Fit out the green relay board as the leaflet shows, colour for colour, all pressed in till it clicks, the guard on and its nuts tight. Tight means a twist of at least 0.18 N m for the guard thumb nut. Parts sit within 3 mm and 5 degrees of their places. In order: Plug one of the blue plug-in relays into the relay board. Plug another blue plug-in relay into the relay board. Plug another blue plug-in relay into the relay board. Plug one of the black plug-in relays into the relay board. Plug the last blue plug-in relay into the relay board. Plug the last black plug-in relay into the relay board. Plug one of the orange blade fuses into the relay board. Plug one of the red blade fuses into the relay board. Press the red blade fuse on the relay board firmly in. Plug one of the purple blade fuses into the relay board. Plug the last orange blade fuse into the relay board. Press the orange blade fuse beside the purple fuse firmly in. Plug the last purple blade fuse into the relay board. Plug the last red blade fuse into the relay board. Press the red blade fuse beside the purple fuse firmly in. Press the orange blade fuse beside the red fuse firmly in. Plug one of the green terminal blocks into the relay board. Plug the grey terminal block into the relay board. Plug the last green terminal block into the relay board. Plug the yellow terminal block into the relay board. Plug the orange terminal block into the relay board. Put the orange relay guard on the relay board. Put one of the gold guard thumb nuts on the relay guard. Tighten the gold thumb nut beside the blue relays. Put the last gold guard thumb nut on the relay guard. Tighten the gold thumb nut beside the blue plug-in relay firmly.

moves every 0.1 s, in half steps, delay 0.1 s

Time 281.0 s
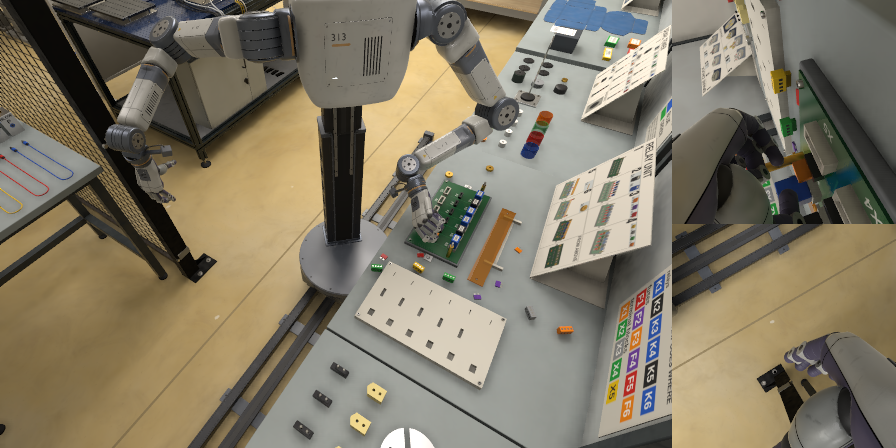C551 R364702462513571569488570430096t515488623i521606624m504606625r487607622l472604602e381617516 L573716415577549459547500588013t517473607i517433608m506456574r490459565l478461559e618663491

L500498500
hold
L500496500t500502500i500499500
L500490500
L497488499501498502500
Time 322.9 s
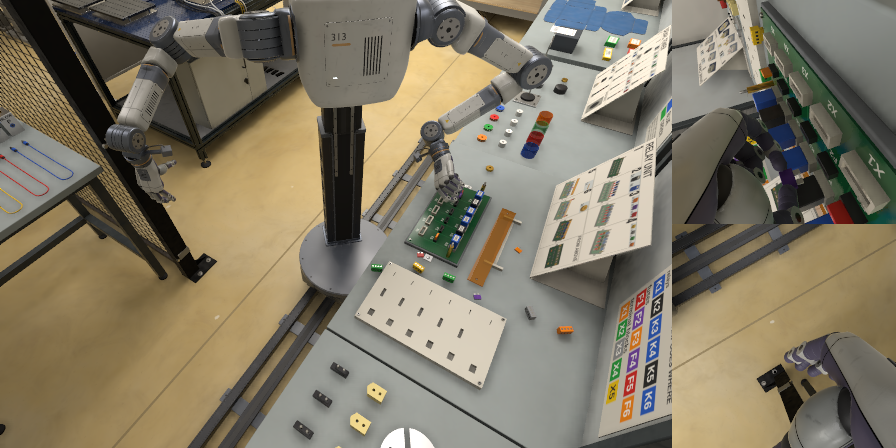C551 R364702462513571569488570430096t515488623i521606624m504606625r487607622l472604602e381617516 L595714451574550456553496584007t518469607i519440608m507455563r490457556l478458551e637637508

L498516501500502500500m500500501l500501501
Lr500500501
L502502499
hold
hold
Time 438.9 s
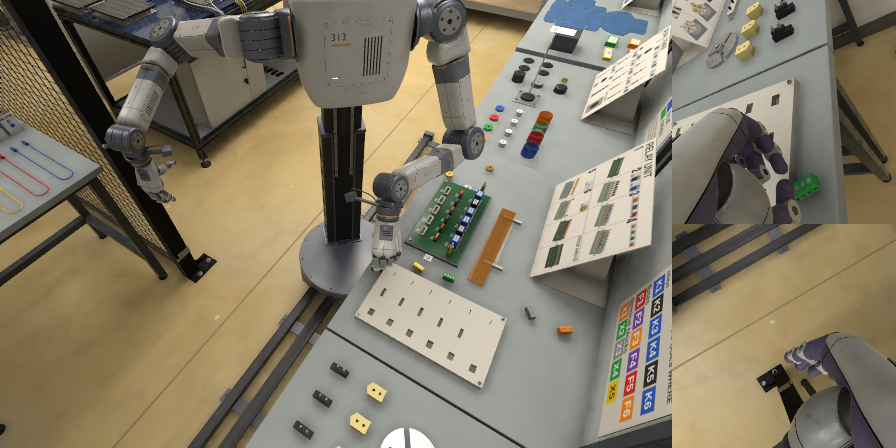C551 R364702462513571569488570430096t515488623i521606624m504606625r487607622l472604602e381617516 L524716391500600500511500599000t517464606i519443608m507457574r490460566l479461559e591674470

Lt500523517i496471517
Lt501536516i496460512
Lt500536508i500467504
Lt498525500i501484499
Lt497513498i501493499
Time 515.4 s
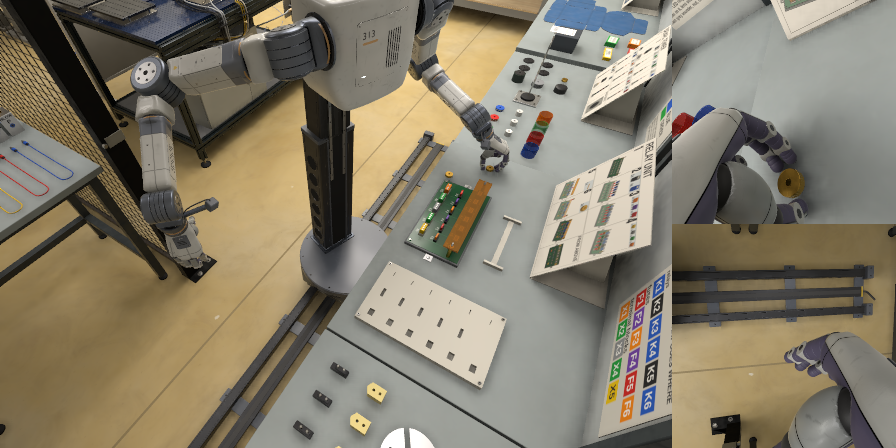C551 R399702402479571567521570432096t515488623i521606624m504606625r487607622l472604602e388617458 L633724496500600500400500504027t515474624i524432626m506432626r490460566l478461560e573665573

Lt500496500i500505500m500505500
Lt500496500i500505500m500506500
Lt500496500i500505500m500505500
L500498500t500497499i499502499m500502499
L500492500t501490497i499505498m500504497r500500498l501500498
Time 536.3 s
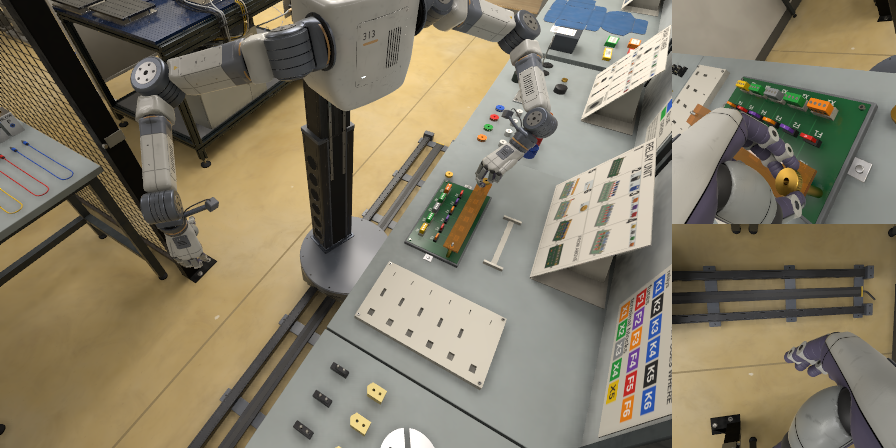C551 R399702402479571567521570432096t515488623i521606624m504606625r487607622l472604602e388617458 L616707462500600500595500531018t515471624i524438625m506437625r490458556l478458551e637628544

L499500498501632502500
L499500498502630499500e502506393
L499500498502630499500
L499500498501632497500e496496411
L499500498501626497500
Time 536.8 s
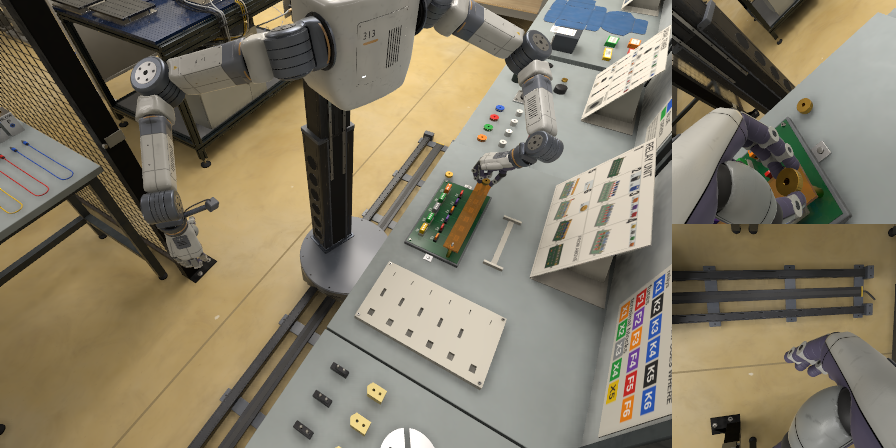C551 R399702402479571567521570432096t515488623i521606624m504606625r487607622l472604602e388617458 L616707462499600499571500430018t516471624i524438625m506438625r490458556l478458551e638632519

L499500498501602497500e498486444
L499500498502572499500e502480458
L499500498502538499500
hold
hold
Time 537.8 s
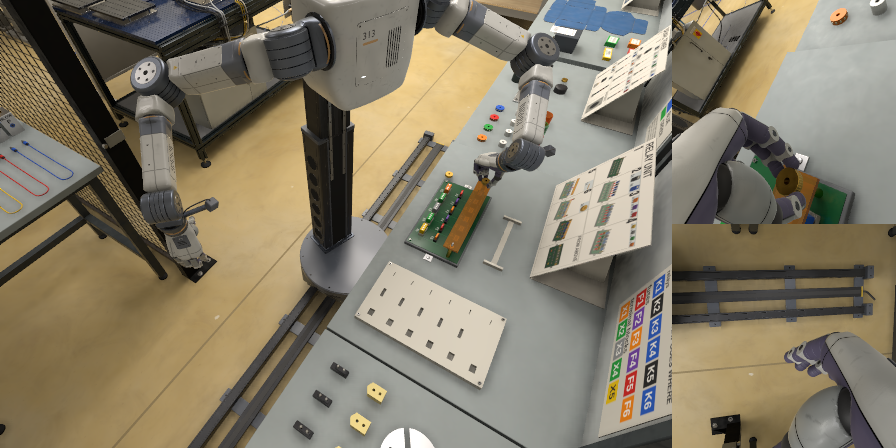C551 R399702402479571567521570432096t515488623i521606624m504606625r487607622l472604602e388617458 L616706461500600500533500406020t515472624i524437626m506436625r490458556l478458551e638629508

L501500502500374500500t500508500i500491499m500492500r500501502l500501502
L503500501500372500500t500508500i500490499r500501504l500501503
L501500502500370500500t499503500i500492499l501502506
L501500502498370501500i500498500r500501506l501501503e500482607
L501500502498370501500i500501500l500500502
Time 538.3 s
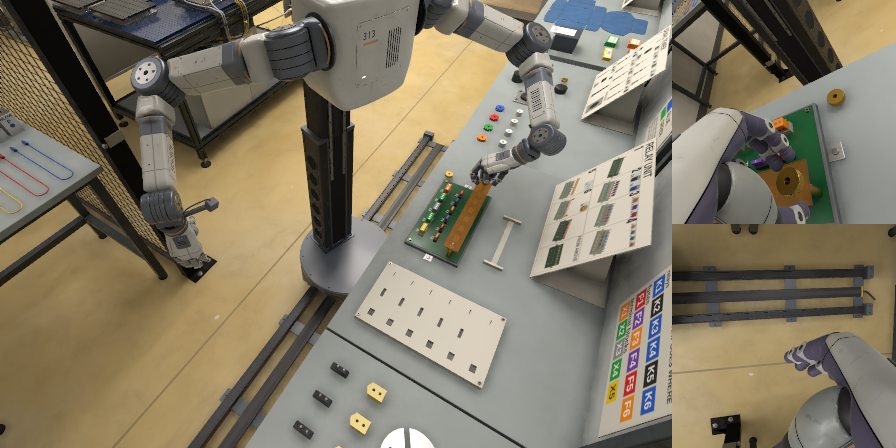C551 R399702402479571567521570432096t515488623i521606624m504606625r487607622l472604602e388617458 L616707462500600501599500483038t515480624i524426625m506428625r490459560l478460555e640629525

L500500500498372501500r500500504l500500502
L500500500498384501500r500500502
L501500502497396499500r500500502e492462571
L501500502499408498500l500500501
L498500501499420498500i500501501l500500501
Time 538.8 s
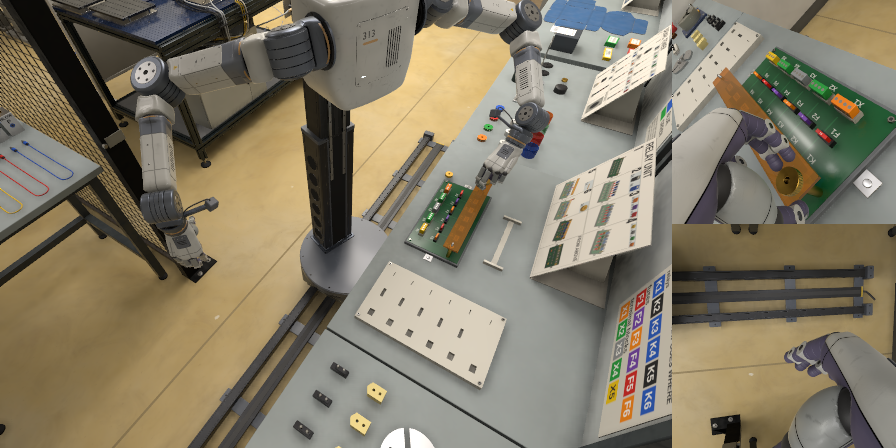C551 R399702402479571567521570432096t515488623i521606624m504606625r487607622l472604602e388617458 L616707462500600501568500573036t515479624i524427625m506428625r490460566l478460558e638622548

L498500501497432499500
L498500501498436501500e485506534
L497500499498436501500l501501501e478524535
L498500501500434500500e471538534
L500500500500430500500i500499500
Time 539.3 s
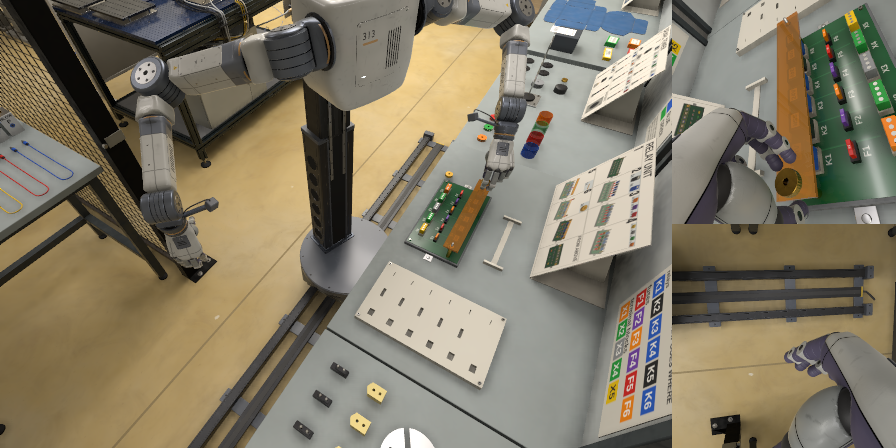C551 R399702402479571567521570432096t515488623i521606624m504606625r487607622l472604602e388617458 L615707462500600500517500599036t515479624i524428626m506428625r490460566l479461559e635621557

L502500499500428500500
L501502497499416498500
L501502497501394497500
L501500497499376498500
L502500499499370498500
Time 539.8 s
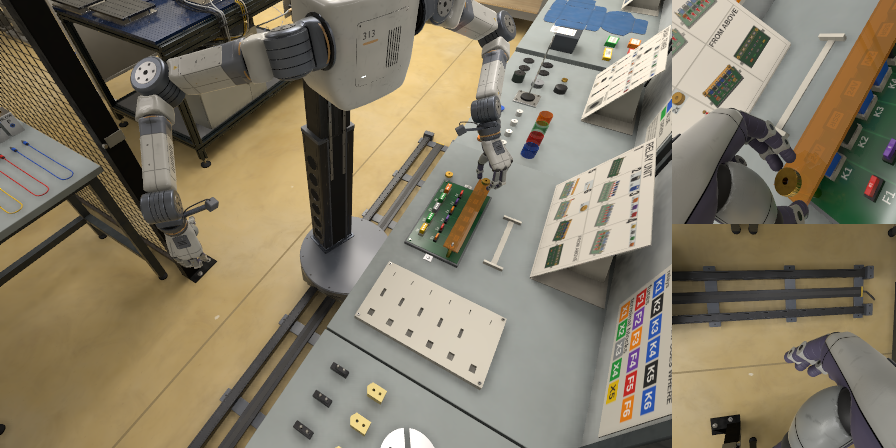C551 R399702402479571567521570432096t515488623i521606624m504606625r487607622l472604602e388617458 L615707462499600500446500584036t515479624i524428625m506428625r490460566l479461559e627634561

L500500500502384499500
L498500501502410499500e444592437
L497500499503442498500
hold
L499502498503492501500
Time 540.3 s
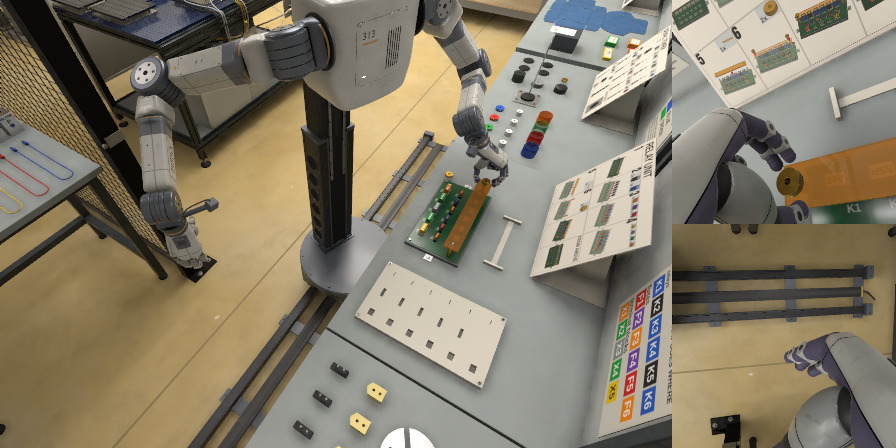C551 R399702402479571567521570432096t515488623i521606624m504606625r487607622l472604602e388617458 L615706462500600499403501522036t515479624i524428626m506428625r490460566l479461559e613659550

hold
L500500500
Lt500495500i500506500m500505500
Lt500489500i500511500m500511500
Lt500498500i500502500m500501500
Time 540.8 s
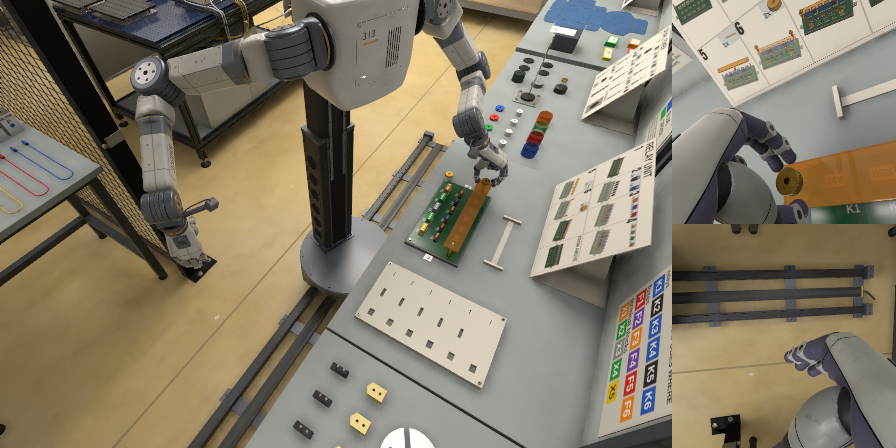C551 R399702402479571567521570432096t515488623i521606624m504606625r487607622l472604602e388617458 L615706462500600500402500521030t515476624i524431626m506431625r490460566l479461559e613660548

Lt501493499i499504499m500503499r500500498l500500499
Lt500499500m500502500r499500500l500500501
Lt501492498i500507499m500506499r500500498l500500499
Lt501486496i500509498m500507498r500500497l500500497
L499500498t501485495m500507497l501500497
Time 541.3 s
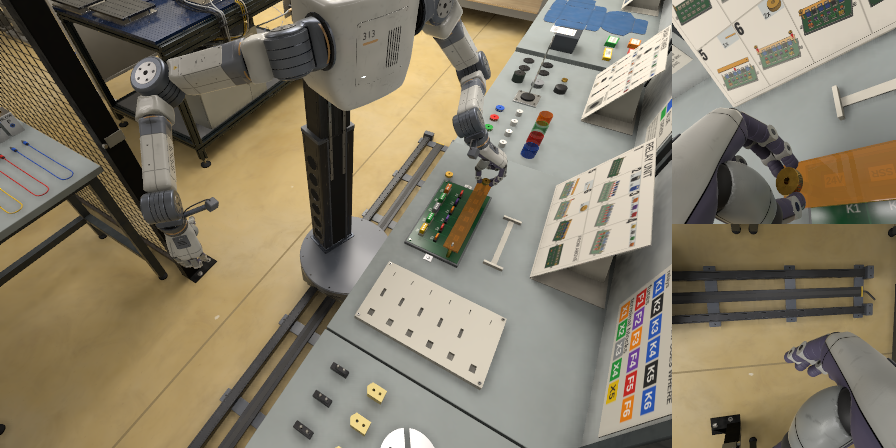C551 R399702402479571567521570432096t515488623i521606624m504606625r487607622l472604602e388617458 L615706462500600500402500521019t515471624i524437625m506436625r490460565l479461559e613660548

L499500498500504500500t501485496i499509498m499507498r500500497l501499497
L499498498500522500500r500500497l501499498
L500500500500548500500t501490498i498506499m500505499l500500498
L500500500500582500500r500500497l500500498
L500500500500610500500l500500498
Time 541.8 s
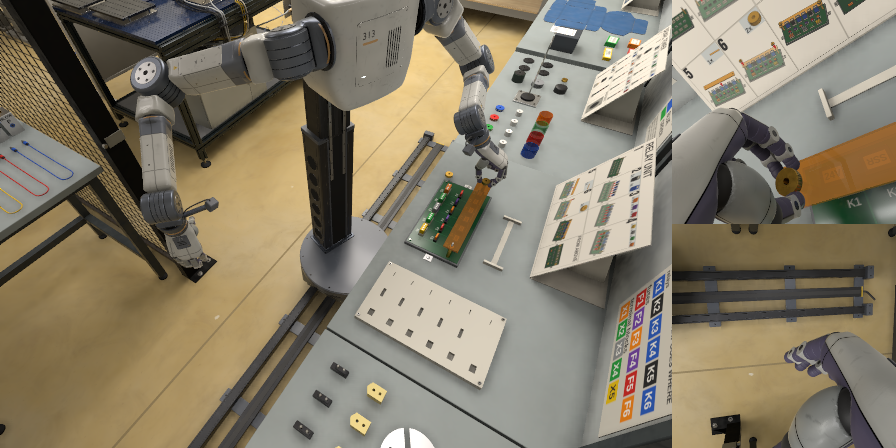C551 R399702402479571567521570432096t515488623i521606624m504606625r487607622l472604602e388617458 L615706462500600500409500541018t515471624i524438626m506437625r490460560l479460554e615656551

L498500501498626501500t502487497i499506498m500505498r500499497l500499498e570366552
L498502501499626503500t502485495i499507497m500506497l500499498
L498500501499610503500t502484495i499508497m500507497
L500500500499588503500r500499499l500499499
L500500500499576503500
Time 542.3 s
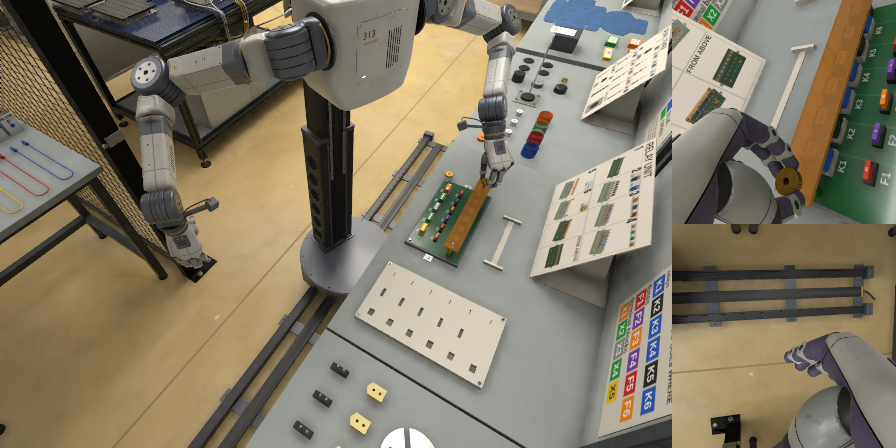C551 R399702402479571567521570432096t515488623i521606624m504606625r487607622l472604602e388617458 L615707462501600501483499599018t515470624i523438625m506437625r490459557l478459551e630630561

L500500500498570501500r499498499
L500500500498566501500t501490497i499506498m500504498
L500500500500564500500
L500500500500564500500
L500502500500570500500t501488497i499507498m500505498
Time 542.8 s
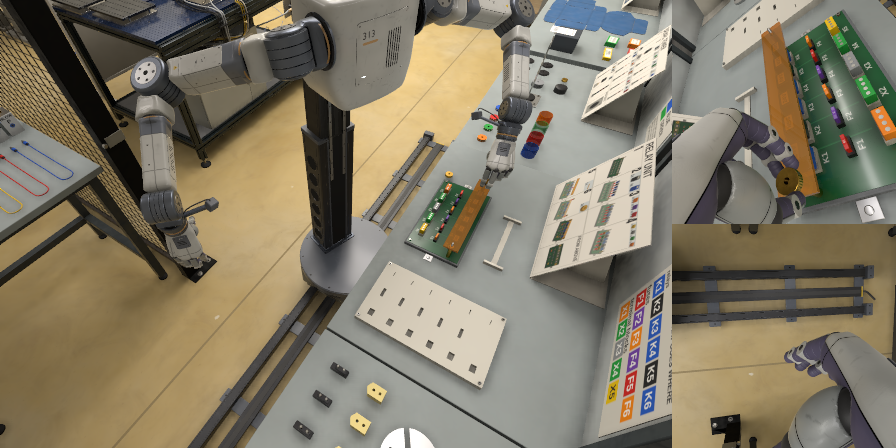C551 R399702402479571567521570432096t515488623i521606624m504606625r487607622l472604602e388617458 L616707462501600500539499592018t516471624i524437625m506437624r490457556l478458551e635622556

L500500500499582503500t500486496i499508498m500506498e511518457
L499500498499594503500t501484496i499509498m500507498
L499500498500608500500
L497500499500620500500
L497502499500628500500t501484495i498508497e510532394
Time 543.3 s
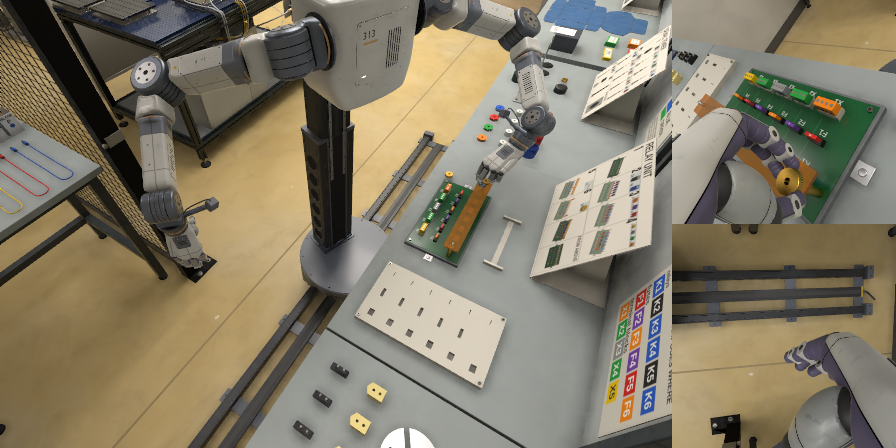C551 R399702402479571567521570432096t515488623i521606624m504606625r487607622l472604602e388617458 L616706462500600500592500539018t516470624i524438626m507437625r490457556l478458551e637627545

L497502499500630500500
L499500498502632499500
L499502498502630499500e499502395
L499502498502630499500
L500500500501630497500
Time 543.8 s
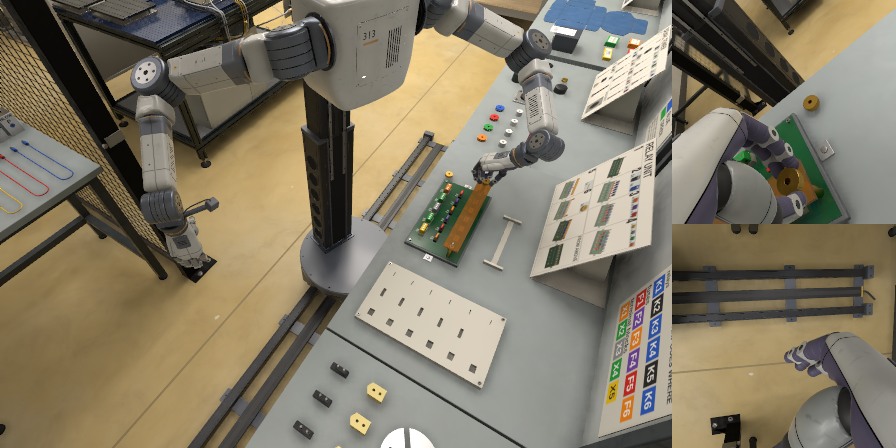C551 R399702402479571567521570432096t515488623i521606624m504606625r487607622l472604602e388617458 L616707462499600499577500436018t517471624i524438625m507438625r490457556l478458551e639632520

L497500499501610497500
L499500498501586497500e499486453
L499502498502550499500
L500502500499522498500t498485495
L500500500499506498500m500506498
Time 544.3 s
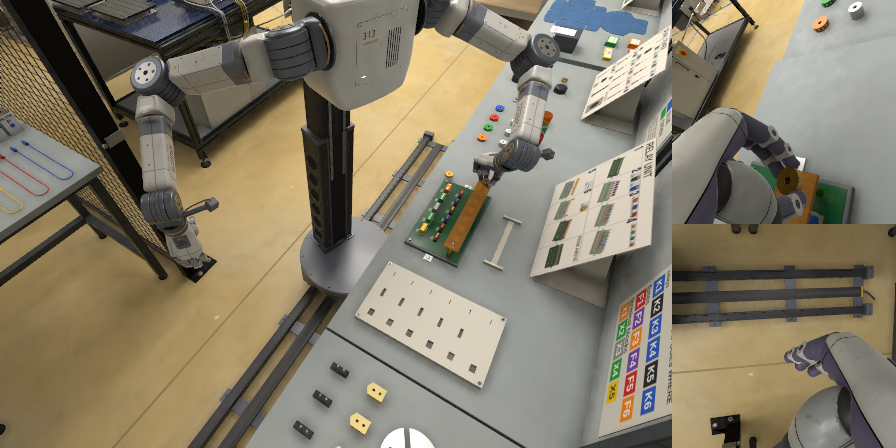C551 R399702402479571567521570432096t515488623i521606624m504606625r487607622l472604602e388617458 L616707461499600501515501401018t517470624i524437625m507438625r490457556l478458551e638629507

L500500500t498486496
Lt499489497i499507498m500504498
L497500499500494500500t500493498i499504499m500503499
L499500498500474500500t500498500i500501500m500501500
L500502500500446500500t500501500i500499500m500499500
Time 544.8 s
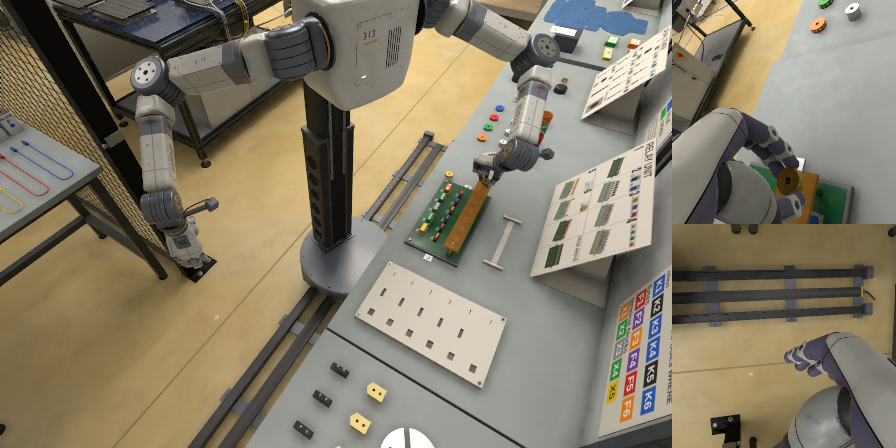C551 R399702402479571567521570432096t515488623i521606624m504606625r487607622l472604602e388617458 L616706461500600500516500401019t516471624i524437625m507437625r490457556l478458551e638629507

L500502500500410500500t500503500i500497500m500497500e505502538
L500502500500386500500t500506500i500493500m500493500r500500501l500500501
L500500500500374500500t501508500i499491500m500492500r500500503l501502503
L501500502498370501500t500505500r500501503l501502505
L501500502498368501500t500502500r500502506l500501503e505488603
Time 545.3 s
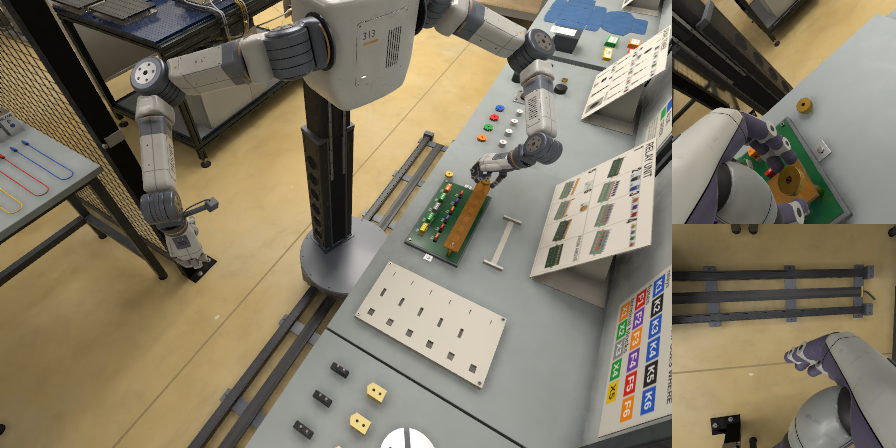C551 R399702402479571567521570432096t515488623i521606624m504606625r487607622l472604602e388617458 L615707461500600501584500446035t515478624i523428626m507429625r490458558l478460553e639630517

L501500502498368501500i500500499r500501504l500500502
L502500499498368501500i501501500r500499504l500500502
L503498498497374499500m499502499r500501504l501501504
L507498496497386499500t500494499i500502500m497507498r500501503e492462585
L511498491496396497500t501489498i499505499m496512497r500501499l501500500
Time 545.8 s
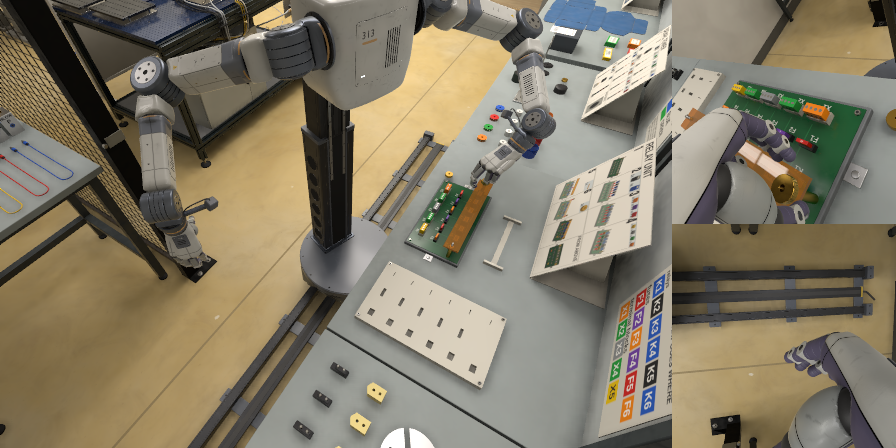C551 R398702403479571567522570432096t515488623i521606624m504606625r487607622l472604602e388617458 L614707463499600502588500548042t515479624i524427626m511417627r490459565l478461558e638626542

L516498484495406496500t501484496i499507498m494516496r500500497l501500497
L523498480495416496500t501487497i499506499m492517497
L529498479494424494500t499510502i501496501m492510499r500500502l500500502
L536498478494426494500m490510499r500500502l500500502e484506532
L542500477495424491500m490511498r500500502e475526537
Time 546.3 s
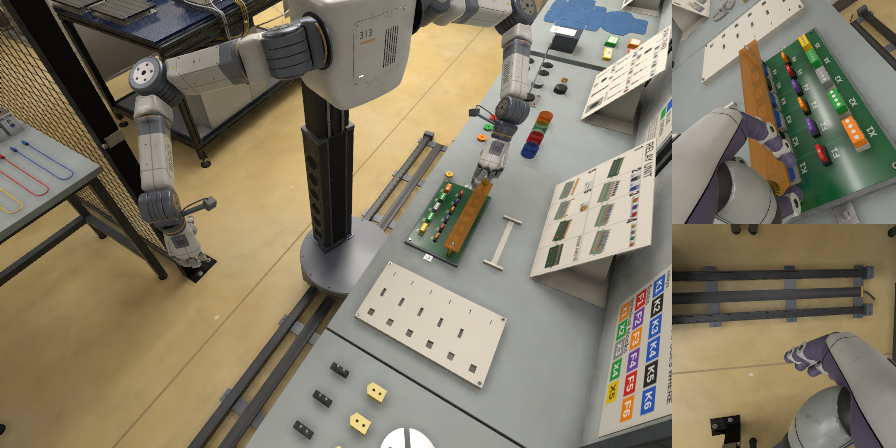C551 R398703403480571567522570432096t515488623i521606624m504606625r487607622l472604602e388617458 L609707465497600503539499592029t516471623i523432625m516421626r490460564l479461558e637620554

L551500476495420491500m489511498r500500501l500500501e469538535
L558500477497416490500m489511497e470544528
L564502480500412488500
L510504494501400497500m499499500
L499500503500382496500m502495501
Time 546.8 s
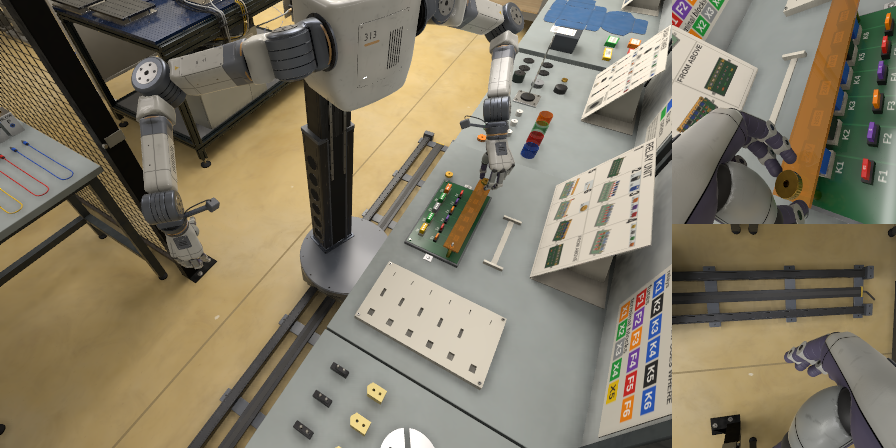C551 R400702402479571567521571432096t515488623i521606624m504606625r487607622l472604602e388617458 L616707461498600501476499597032t515479624i524430625m504434623r490460566l478461559e630628561

L495498503500370496500i499498500m502494502
L500500500501370497500e425634443
L503502498501392497500
L502502499501420497500
L498500501502454499500
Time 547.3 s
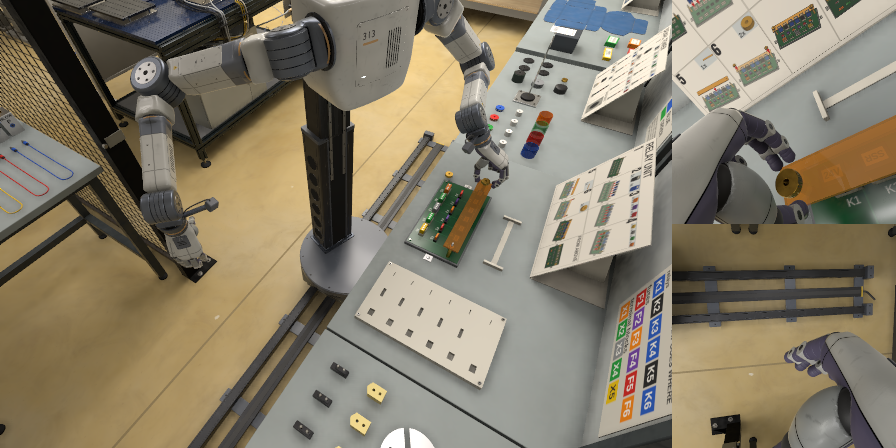C551 R399702402479571567521571432096t515488623i521606624m504606625r487607622l472604602e388617458 L616707462500600499406500535036t515479624i523427625m506428625r490460566l478461559e616655553

hold
L498498501
L500500500502500499500
hold
hold
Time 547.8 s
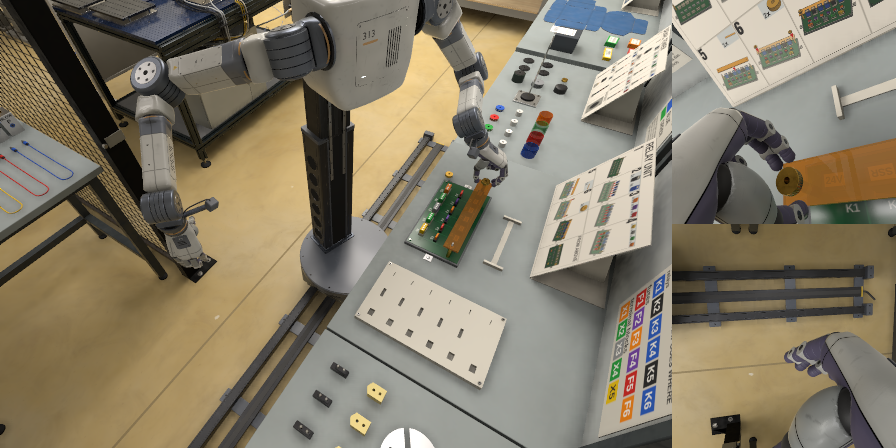C551 R399702402479571567521570432096t515488623i521606624m504606625r487607622l472604602e388617458 L615707462500600500402500521036t515479624i523427625m506427625r490460566l478461559e611661549

Lt500489500i501510500m500511500
L500500500i501511500
L502500499t500497500i500501500m500501499
Lt501494498i499501499m500502498r500500499l501500499
Lt501488497i499503499m500505498r500500497l501500497
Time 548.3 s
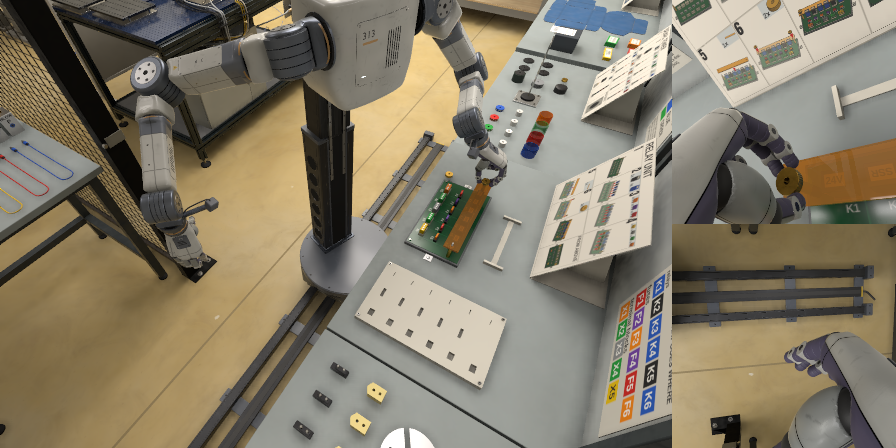C551 R399702402479571567521570432096t515488623i521606624m504606625r487607622l472604602e388617458 L615707462500600500402500521023t515472624i524434625m506434625r490460566l478461559e611661548

Lt502484495i499507498m500508497
Lt502484496r500500497l501500497
Lt502484495i499506498m500507497r500500497
L502500499500510500500i499506499l501499498
L502498499500530500500m499507498r500500497l500500498
L502498499500562500500l500500498e545438544
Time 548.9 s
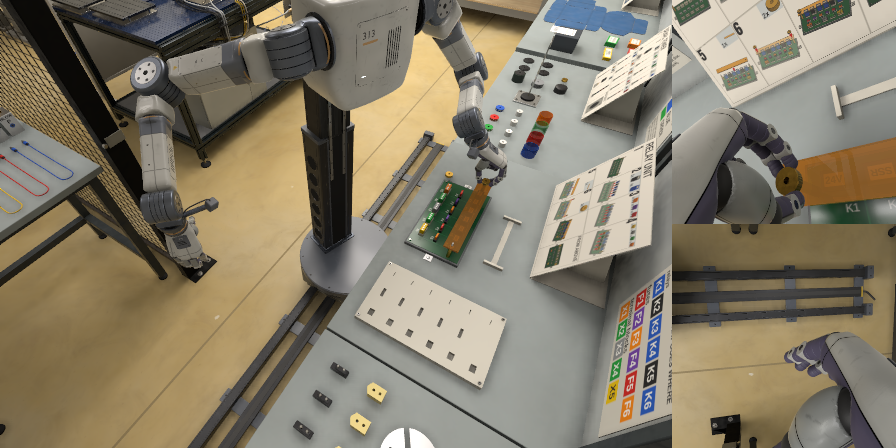C551 R399702402479571567521570432096t515488623i521606624m504606625r487607622l472604602e388617458 L615707462500600500403500523018t515470624i523437624m507436624r490460561l479461555e611661549

L502500499500596500500t501484495r500499497l500500498
L502500499498620501500
L500500500498628501500
L500500500498622501500t500484495r500499499l500499499
L500500500498600501500
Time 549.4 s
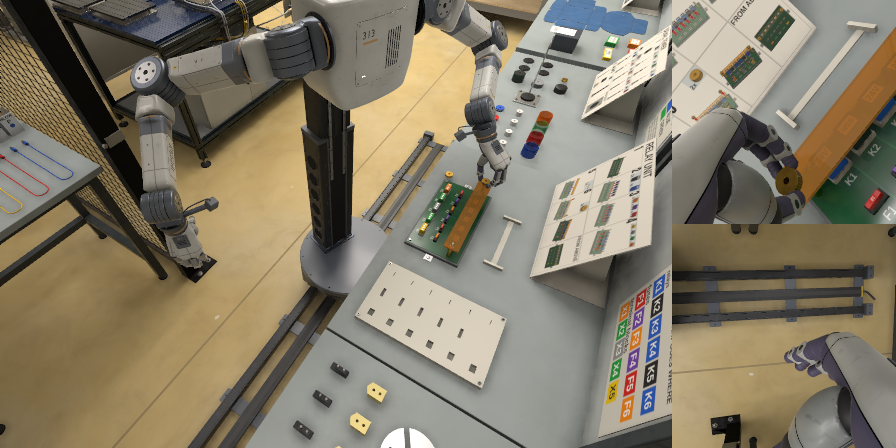C551 R399702402479571567522570432096t515488623i521606624m504606625r487607622l472604602e388617458 L615707462500600501448500585018t516470624i523437625m505437624r490459558l479460552e625638560

L502500499499584503500
L502500499499576503500r499499499l500499499e533448477
L502500499498570501500
L502500499498566501500
L501500497500564500500
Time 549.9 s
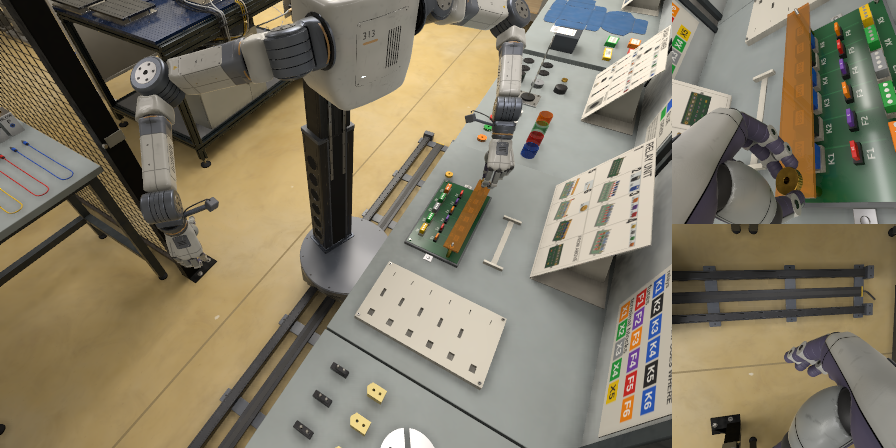C551 R399702402479571567521570432096t515488623i521606624m504606625r487607622l472604602e388617458 L616707462500600500519499598018t516470624i523437625m505437624r490458556l478459551e634623558

L501500497500564500500
L499500498500574500500
L499500498499588503500
L499500498501602502500t498485495r500499499
L499500498501616502500
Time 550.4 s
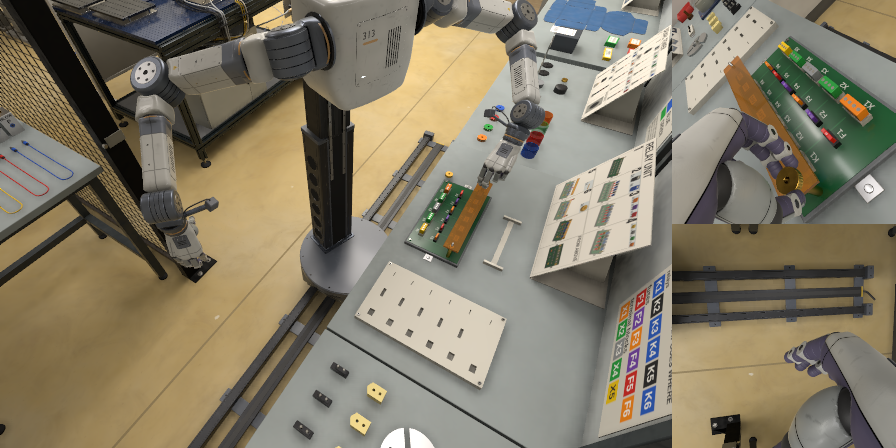C551 R399702402479571567521570432096t515488623i521606624m504606625r487607622l472604602e388617458 L616707462501600500571500570018t516469624i523436625m505437624r490458556l478459551e636624550

L499500498501624502500e510534398
L499500498501630502500
L497500499502630499500
L496500497502632499500e501510392
L497500499503632498500
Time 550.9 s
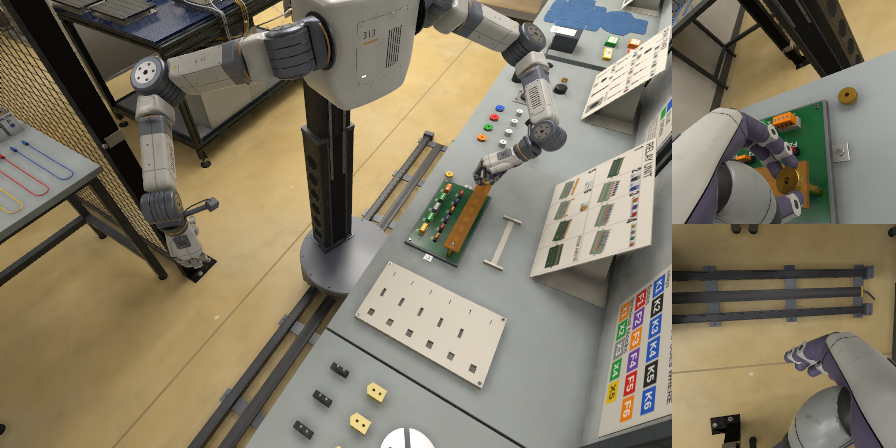C551 R399702402479571567521570432096t515488623i521606624m504606625r487607622l472604602e388617458 L616707462499600499597500475018t515470624i523436625m505437625r490457556l478459551e638632528

L497500499503632498500e498494410
L497500499502622499500
L497500499502598499500
L498500501501570497500e498488464
L498500501501536497500
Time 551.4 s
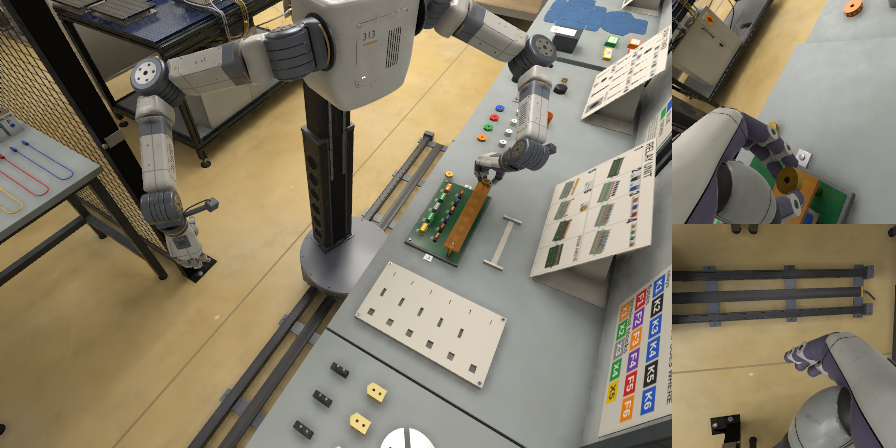C551 R399702402479571567521570432096t515488623i521606624m504606625r487607622l472604602e388617458 L616707461499600500529500404018t515469624i523436625m505437625r490457556l478459551e638631509

hold
hold
L498500501500480500500t499487496m501506498
L498500501500452500500t499494498i500503499m500503499
L498500501500416500500t500501500i500499500m499500500
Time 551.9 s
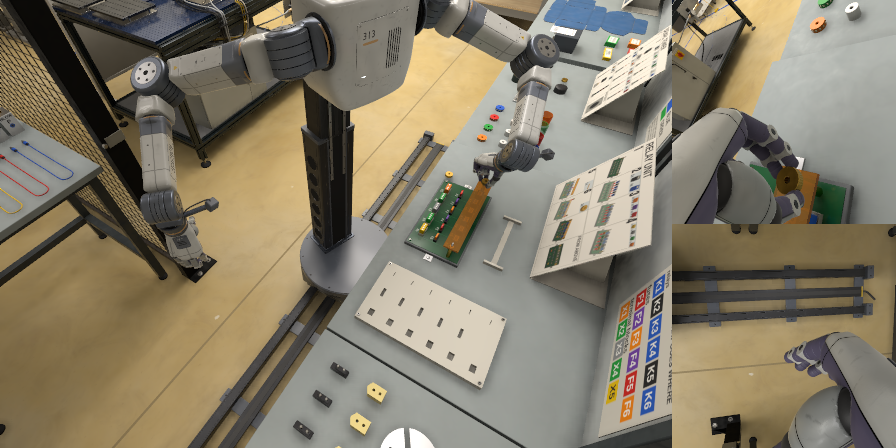C551 R399702402479571567521570432096t515488623i521606624m504606625r487607622l472604602e388617458 L616707461500600500518500402018t515469624i523436625m506437625r490457556l478459551e638630507

L498500501500390500500t501502500i500497500m499498500e505504554
L500500500500376500500t501504500i499495500m500495500
L501500502500370500500t501507500i500493500m501492500r500501502l500501502
L502502503500370500500t501507500r500502506l501502505e505488600
L504500503498370501500t500504500r500501505l500501504
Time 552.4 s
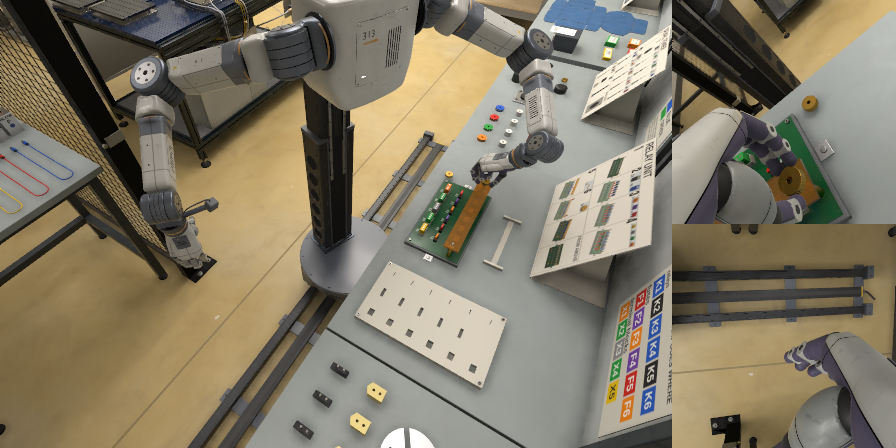C551 R399702402479571567521570432096t515488623i521606624m504606625r487607622l472604602e388617458 L615707461500600501588500452029t515475624i523431625m505432625r490457556l478459551e639631521

L503498501497370499500r500501503l501502503
L500500500497372499500m500499500r500500502l500501504
L500500500498382501500m500499500r500500502
L503500501498394501500m500499501r500500502l500499503e492462571
L503500501499406498500r500500502
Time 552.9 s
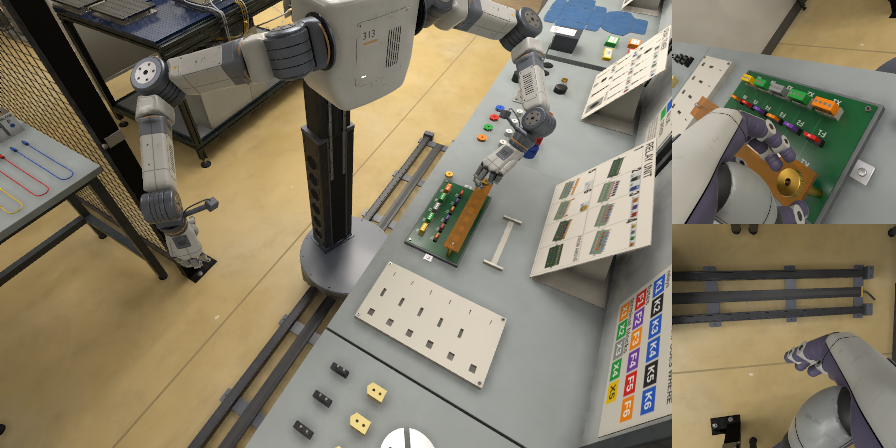C551 R399702402479571567522570432096t515488623i521606624m504606625r487607622l472604602e388617458 L616707462500600501584500554036t515479624i524428625m506428625r490459562l478462558e638625545

L500500500499418498500r500500502l501500501
L498502501497430499500r500500502
L498502501498436501500e484508532
L496502500500436500500r500501501e475530537
L498502501500430500500
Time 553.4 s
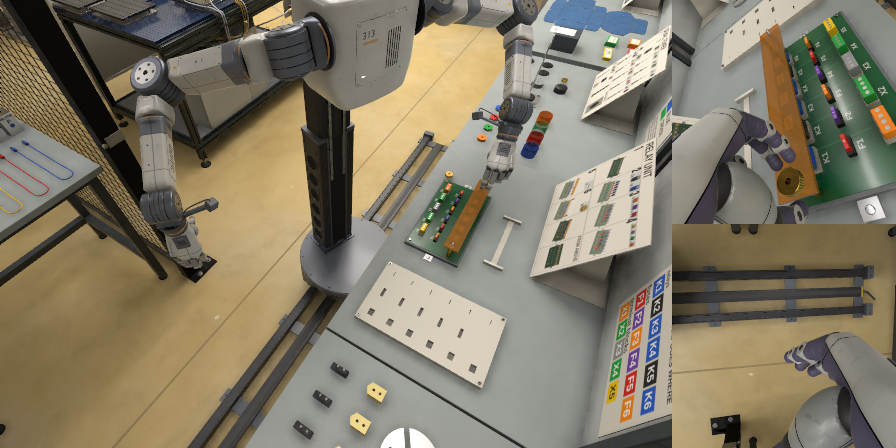C551 R399702402479571567521570432096t515488623i521606624m504606625r487607622l472604602e388617458 L616707462500600500531500595036t515479624i524428625m506427625r490459565l479461560e636620556

L500500500500426500500e467546527
L502500499500424500500
L502502499502408499500
L503502498501388497500
L502500499501372497500e434626468
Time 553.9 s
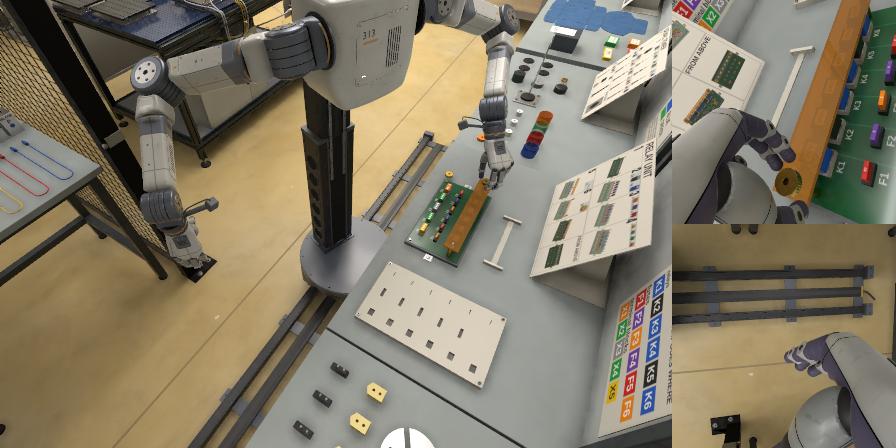C551 R399702402479571567521570432096t515488623i521606624m504606625r487607622l472604602e388617458 L615707462499600500469499595036t515479624i524428625m506427626r490460566l479461560e628632562

L502500499499370498500
L499498498502390499500
L498500501502416499500
L498500501503452498500
L498502501
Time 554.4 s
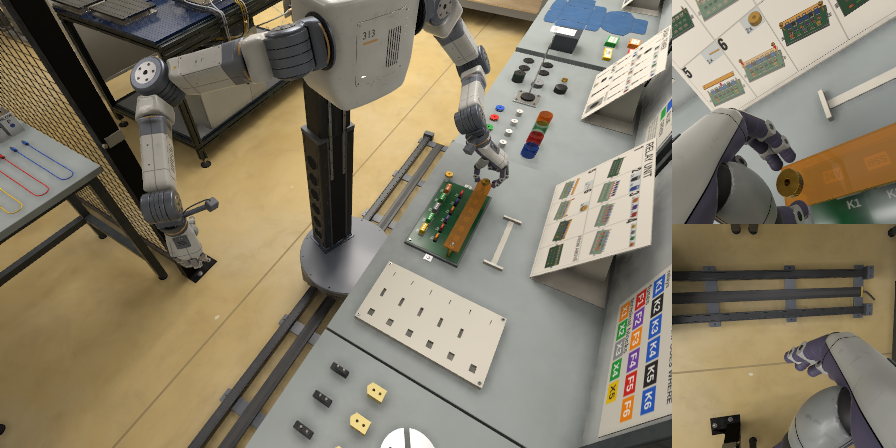C551 R399702402479571567521570432096t515488623i521606624m504606625r487607622l472604602e388617458 L615706462500600499405500530036t515479624i524428625m506427626r490460566l479461560e612659551

L500502500503496501500
hold
L500500500
Lt500492501i500509501m500510500
Lt500489501i500511501m500511500
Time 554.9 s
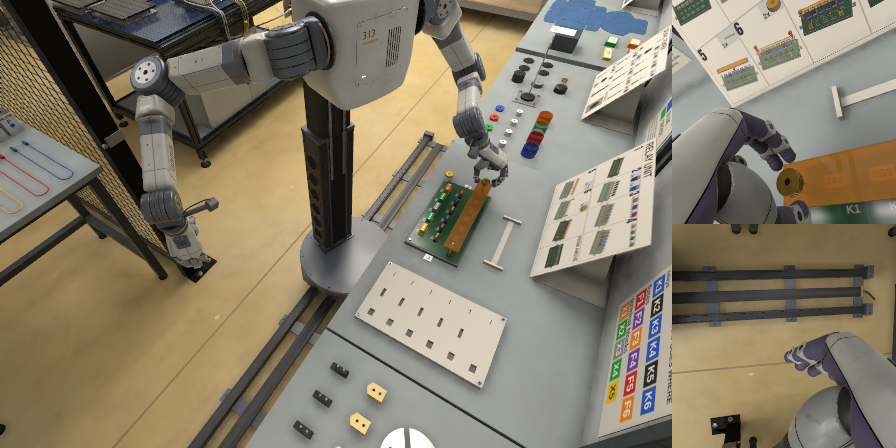C551 R399702402479571567521570432096t515488623i521606624m504606625r487607622l472604602e388617458 L615707462500600500402500522036t515479624i524428625m506427626r490460566l479461560e610662549

Lt500498500i500502500m500501499
L500500500t501492498i499504498m500504498r500500499l500500499
Lt501486496i499506497m500507497r500500497l500500498
Li499507498m500508498l501500497
L500500500500508500500r500500497e512490505
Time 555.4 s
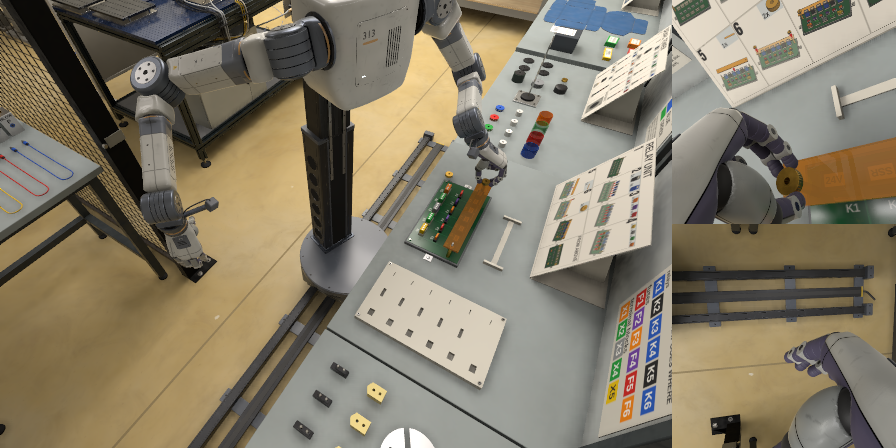C551 R399702402479571567521570432096t515488623i521606624m504606625r487607622l472604602e388617458 L615707462500600500402500522019t515471624i523436625m506436624r490460565l479461559e610662549

L500500500500528500500r500500497l501499497e527472519
L502500499500556500500r500500497
L502500499500592500500r500500497l500500498
L500500500500616500500t501486496i500506499m500506498r500499497l500500498
L500500500498628501500t501484496m500507498l500500498
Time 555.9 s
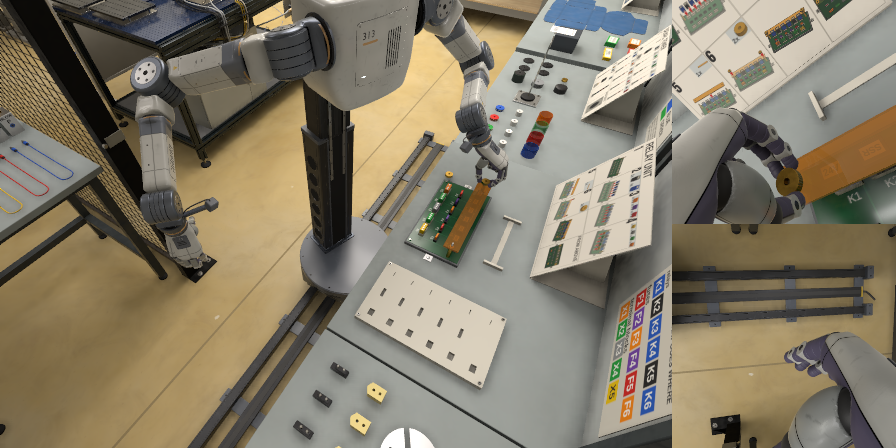C551 R399702402479571567522570432096t515488623i521606624m504606625r487607622l472604602e388617458 L615707462500600501416500554018t515471624i523437625m506437625r490460560l479460555e617652556

L500500500499622503500t501483495i499507498r500499498l500499498
L500500500499602503500m500508497r500499498
L500500500498586501500l500499499
L500500500497576502500r499499499l500499499e532446480
L500500500498570501500
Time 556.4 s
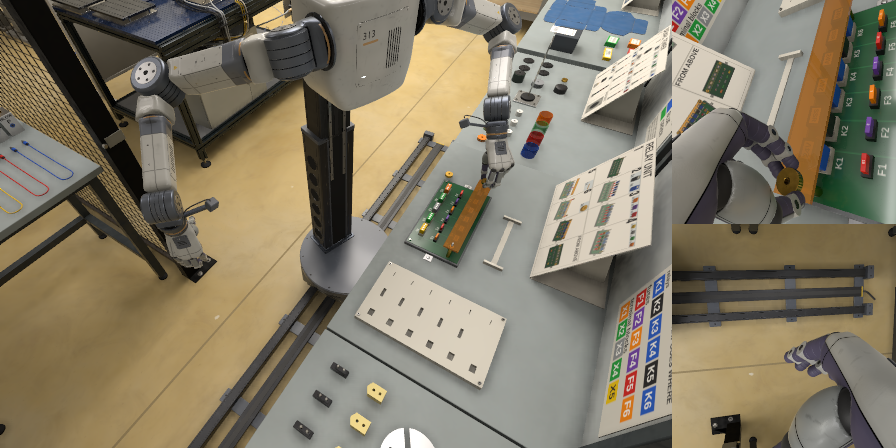C551 R399702402479571567521571432096t515488623i521606624m504606625r487607622l472604602e388617458 L615707462501600501494499600018t515470624i524437625m506437625r490459557l478460552e630628561

L502500499498568501500t501488497i499505499m499506498r500499499l500499499
L501500497500566500500r500498499
L501500497501566502500t501486496i499506498m500507498
L499500498501578502500t500484495i499508497
L499500498501592502500m500507497
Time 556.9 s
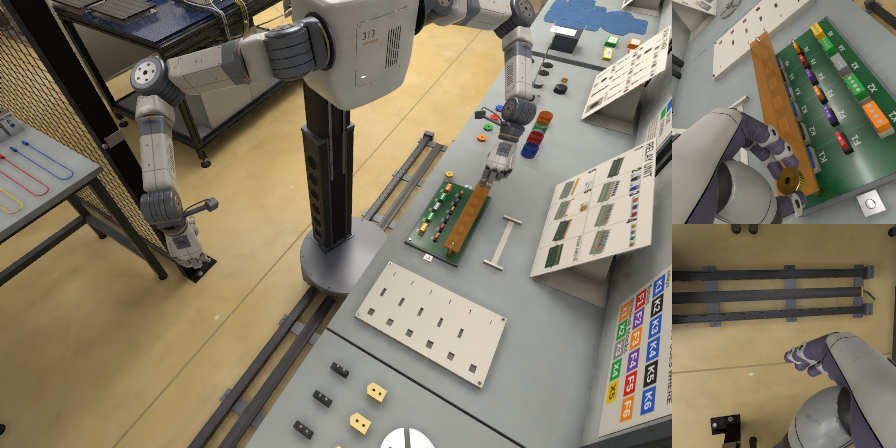C551 R399702402479571567522570432096t515488623i521606624m504606625r487607622l472604602e388617458 L616707462501600500549499587018t516470624i524437625m506438625r490457556l478458551e635623554

L499500498498606501500i499508498
L499500498500618500500
L497500499500626500500e510534398
L497500499503632501500
L500500500503632501500
